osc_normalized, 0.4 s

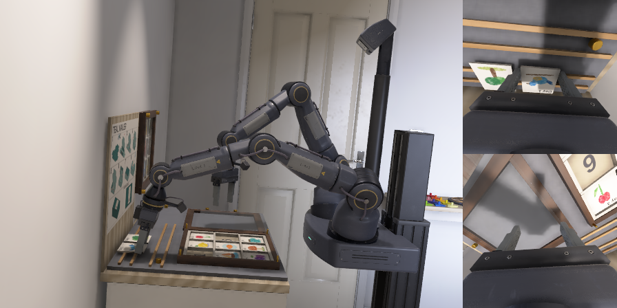R 483 -77 959, 0 0 -100, 57 82 0, 81. L 725 238 874, 21 1 -98, 0 100 1, 76. Base. Camera 521 1636 1332, -3 -99 -11, -100 2 8

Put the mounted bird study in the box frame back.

[0.000, 0.000, 0.000, 0.000, 0.000, 0.000, -0.47, 0.000, 0.000, 0.073, 0.000, 0.000, 0.000, -0.30, 0.000, 0.000, 0.000]
